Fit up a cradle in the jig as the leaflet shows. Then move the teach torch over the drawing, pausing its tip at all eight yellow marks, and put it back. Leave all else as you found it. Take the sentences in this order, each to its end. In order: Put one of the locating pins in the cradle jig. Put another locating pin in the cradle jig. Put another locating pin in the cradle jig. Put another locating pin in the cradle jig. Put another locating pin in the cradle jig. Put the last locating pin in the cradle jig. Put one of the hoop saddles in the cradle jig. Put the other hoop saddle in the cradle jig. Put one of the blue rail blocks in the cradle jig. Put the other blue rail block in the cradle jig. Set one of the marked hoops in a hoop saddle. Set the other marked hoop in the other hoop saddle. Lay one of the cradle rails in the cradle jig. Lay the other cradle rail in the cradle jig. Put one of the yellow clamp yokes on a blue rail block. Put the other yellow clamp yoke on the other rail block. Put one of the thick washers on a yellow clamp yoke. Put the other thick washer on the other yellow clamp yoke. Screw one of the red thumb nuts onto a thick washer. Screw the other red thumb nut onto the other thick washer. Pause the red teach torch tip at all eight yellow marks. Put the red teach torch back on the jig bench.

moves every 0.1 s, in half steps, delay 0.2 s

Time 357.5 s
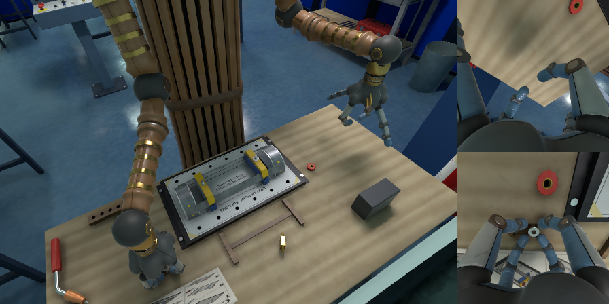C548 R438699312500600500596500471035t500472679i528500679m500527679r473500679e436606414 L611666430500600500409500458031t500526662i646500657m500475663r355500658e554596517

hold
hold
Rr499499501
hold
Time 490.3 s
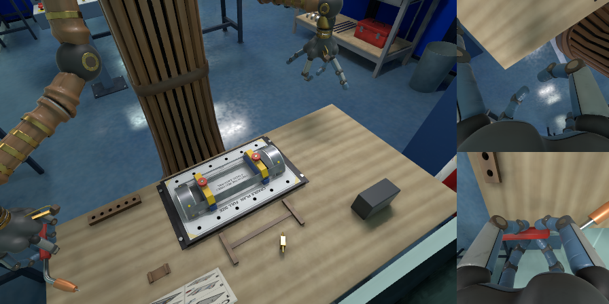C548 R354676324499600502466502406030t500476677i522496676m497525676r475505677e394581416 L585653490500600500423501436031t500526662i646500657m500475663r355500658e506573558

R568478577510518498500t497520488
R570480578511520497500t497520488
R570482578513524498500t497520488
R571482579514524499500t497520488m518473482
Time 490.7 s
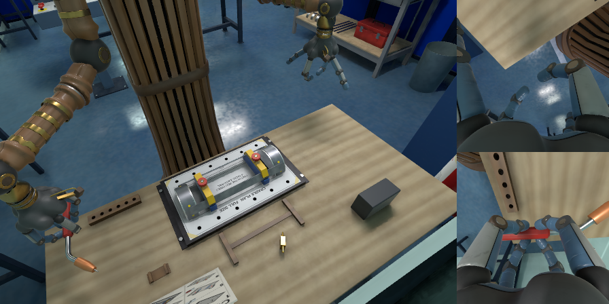C548 R369672340500600508454507412030t500476677i522496676m497525676r475505677e390585435 L585653490500600500423500436031t500526662i646500657m500475663r355500658e506573558

R576480579513524500500t497520488
R575480581513526500500t497520488
R574478582514528499500t497520488
R574478582515528501500t497520488
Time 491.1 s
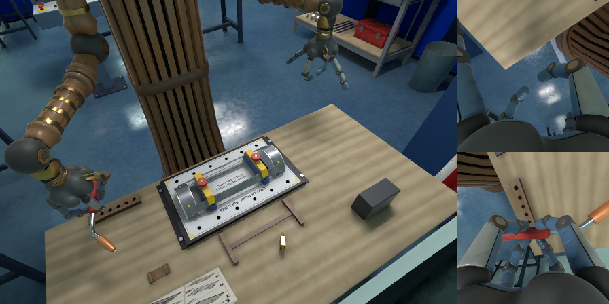C548 R384668355500599516440512421030t500476677i522496676m497525676r475505677e385586446 L585653490500600500423500436031t500526662i646500657m500475663r355500658e506573558

R572478581515526501500t497520488 L497498501
R573478580515526501500t497520488m519473482
R573476580516528504500t496520488
R573474580516528504500t496520488
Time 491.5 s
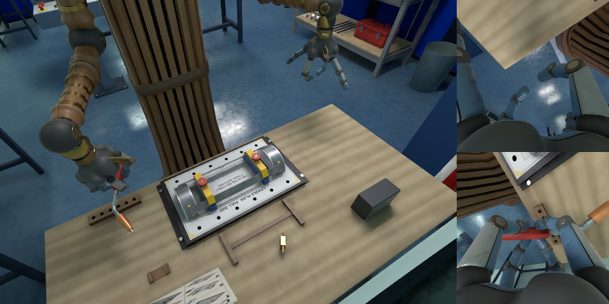C548 R400664374502597525425518437030t500476677i522496676m497526676r475505677e379585456 L585653490500600500423500436031t500526662i646500657m500475663r355500658e506573558

R572474581516526504500t496520488
R572474581515524506500t496520489
R574476582515524506500t496520489
R571476583513522505500t496520488e492498516
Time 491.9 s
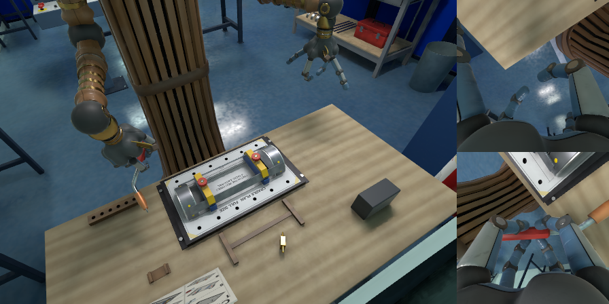C548 R419658394503593536412519458030t500476677i522496676m498526676r475506677e376584464 L585653490500600500423500436031t500526662i646500657m500475663r355500658e506573558

R568478581512520507500t496520488e493498514
R571480579512520507500t496520488e501498512
R572482574511518506500t496520488
R566486564510514503500t496520488
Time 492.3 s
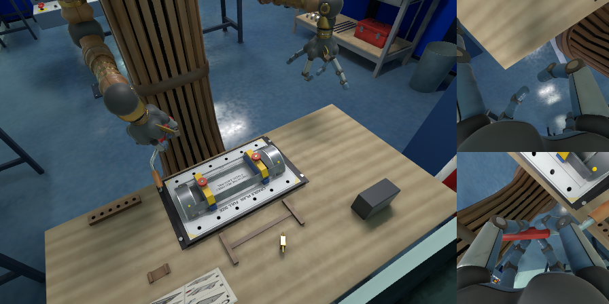C548 R435653412504590544405517474030t500476677i522496676m498525676r475505677e375583468 L585653490500600500423500436031t500526662i646500657m500475663r355500658e506573558

R555498550508512502500t496520488
R537520520506508501500t496520488
R517530498t496520488
R504518493t496520488
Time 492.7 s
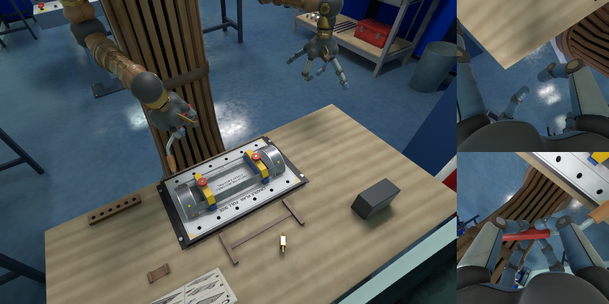C548 R448653423505588548403515483030t500476677i522496676m498525676r475505677e377584468 L585653490500600500423500436031t500526662i646500657m500475663r355500658e506573558

R500504496t496520488
Rt496520488
Rt496520488
Rt496520488
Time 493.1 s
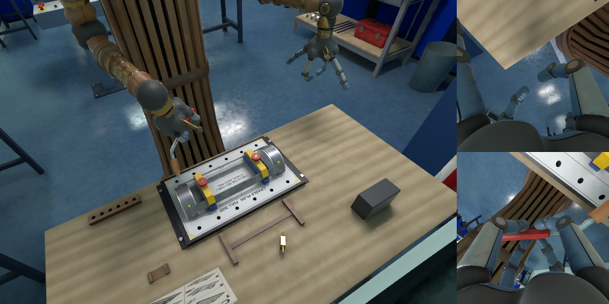C548 R449656422505587549403515483030t500476677i522496676m498525676r475506677e378584467 L585653490500600500423500436031t500526662i646500657m500475663r355500658e506573558

Rt496520488
R496498500t496520488
Rt496520488
Rt496520488
R496498500t496520488r530478480
